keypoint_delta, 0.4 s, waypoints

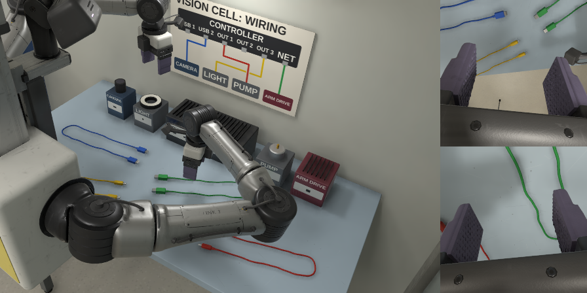R -8 841 891, -6 100 2, 26 0 97, 72. L -136 608 1067, 2 100 2, 67 0 -75, 69. Base. Camera 968, 5 65 76, 100 -8 0

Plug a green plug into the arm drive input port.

R460549550518500522479499477 L411532514478500498529500503 B500500500
